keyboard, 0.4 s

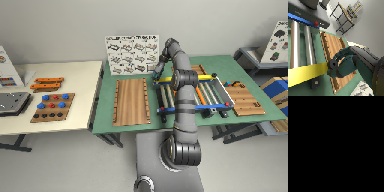R 95 527 519, 0 100 0, -73 -1 -69, 36, tips 13 15 104, 20 64 105, 6 63 105. Base. Camera 1467, 0 82 57, 100 0 0

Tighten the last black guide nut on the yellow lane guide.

> x24 thumb 1 19 -4 index -1 -11 -2 middle -1 -11 -3
